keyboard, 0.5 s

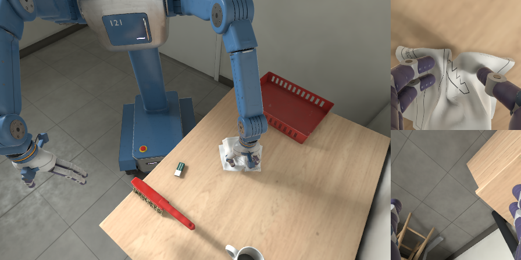R -417 600 275, 0 100 -2, 99 0 13, 126, tips 0 -75 146, 12 74 147, -12 74 147. L 165 759 413, 2 100 -2, -100 2 -4, 49, tips 0 34 146, 12 -32 146, -12 -32 147. Camera 799, -1 80 61, 100 2 0

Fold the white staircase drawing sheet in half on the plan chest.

L> d2 f6 x18 thumb 0 -7 0 index 0 7 0 middle 0 7 0
